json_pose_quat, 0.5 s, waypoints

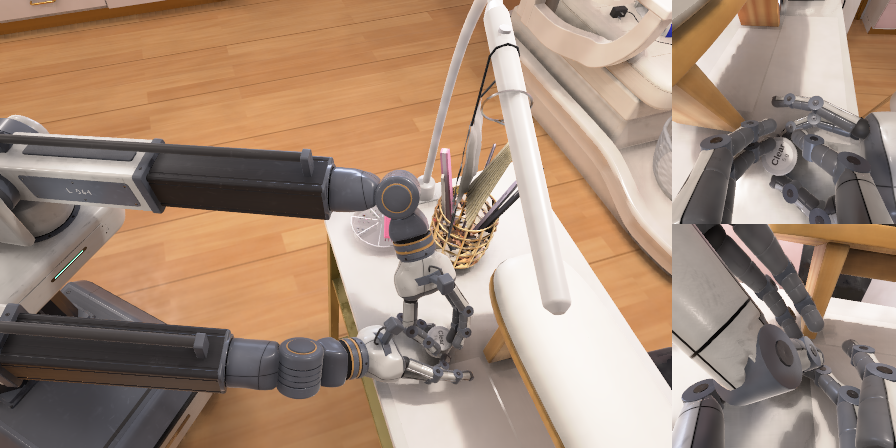R 825 287 20, 65 67 -35, 75 -64 17, 59, tips 0 -29 145, 12 71 147, -12 22 147. L 833 278 58, 58 -41 -71, -64 -76 -8, 16, tips 0 17 145, 12 -16 146, -12 -16 146. Camera 820 -63 766, -28 53 -80, 88 47 0
{"right": {"position": [0.825, 0.287, 0.020], "rotation": [0.174, -0.724, -0.388, -0.543], "gripper": 0.059, "thumb": [0.000, -0.029, 0.145], "index": [0.012, 0.071, 0.147], "middle": [-0.012, 0.022, 0.147]}, "left": {"position": [0.833, 0.278, 0.058], "rotation": [0.095, 0.862, -0.330, 0.372], "gripper": 0.016, "thumb": [0.000, 0.017, 0.145], "index": [0.012, -0.016, 0.146], "middle": [-0.012, -0.016, 0.146]}}

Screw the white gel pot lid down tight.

{"right": {"gripper": 0.044, "thumb": [0.000, -0.019, 0.142], "middle": [-0.012, 0.008, 0.142]}, "left": {"position": [0.823, 0.262, 0.057], "rotation": [0.095, 0.862, -0.330, 0.373], "middle": [-0.012, -0.016, 0.147]}}
